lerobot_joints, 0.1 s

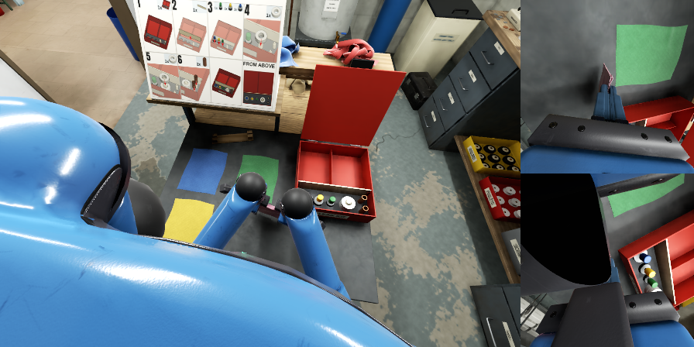R joints -48 1 120 -7 -108 -47, 351 52 127, 22 8 -97, 97 4 22, 3. L joints -16 -17 137 -7 -108 -73, 343 166 127, 21 6 -97, 97 5 22, 3. Torso joints 716. Base. Head 26 60. Camera 92 27 825, 45 22 -87, 44 -90 0
{"right_j1.pos": -48.5, "right_j2.pos": 0.6, "right_j3.pos": 119.5, "right_j4.pos": -6.5, "right_j5.pos": -108.0, "right_j6.pos": -47.3, "right_grip.pos": 3, "left_j1.pos": -16.4, "left_j2.pos": -17.4, "left_j3.pos": 136.5, "left_j4.pos": -7.2, "left_j5.pos": -108.0, "left_j6.pos": -73.2, "left_grip.pos": 3, "t1.pos": 715.9, "forward.pos": 0.0, "left.pos": 0.0, "turn_left.pos": 0.0, "pan.pos": 25.9, "tilt.pos": 60.1}

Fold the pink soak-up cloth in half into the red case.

{"right_j1.pos": -48.3, "right_j2.pos": 0.5, "right_j3.pos": 119.6, "right_j4.pos": -6.5, "right_j5.pos": -108.0, "right_j6.pos": -47.5, "right_grip.pos": 5, "left_j1.pos": -16.6, "left_j2.pos": -17.3, "left_j3.pos": 136.4, "left_j4.pos": -7.3, "left_j5.pos": -108.0, "left_j6.pos": -73.0, "left_grip.pos": 3, "t1.pos": 715.9, "forward.pos": -0.2, "left.pos": 0.1, "turn_left.pos": 0.0, "pan.pos": 25.7, "tilt.pos": 60.2}
